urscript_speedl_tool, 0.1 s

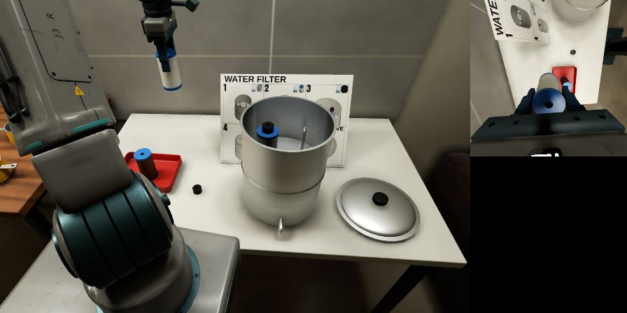R -191 316 728, 0 100 0, -9 0 -100, 53. Base. Camera 679, -2 68 73, 100 4 0

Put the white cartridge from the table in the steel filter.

speedl(in_tool([0.136, 0.070, -0.114, 0.00, 0.00, 0.00]), a=5)
rq_move(148)
set_base([0.000, 0.000, 0.00])
